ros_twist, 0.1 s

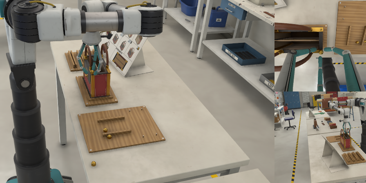R 316 40 158, 0 0 -100, -61 -79 0, 32, tips 0 -23 200, 19 11 199, -20 11 200. Base. Camera -138 -1256 909, 41 75 -53, 90 -43 8

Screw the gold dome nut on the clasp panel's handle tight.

twist: {linear: {x: -0.007, y: -0.001, z: 0.002}, angular: {x: 0.00, y: 0.00, z: 0.00}}
gripper: {position: 0.032}
thumb: {thumb_x: 0.000, thumb_y: 0.000, thumb_z: 0.000}
index: {index_x: 0.000, index_y: 0.000, index_z: 0.000}
middle: {middle_x: 0.000, middle_y: 0.000, middle_z: 0.000}
cmd_vel: {linear: {x: 0.000, y: 0.000}, angular: {z: 0.00}}
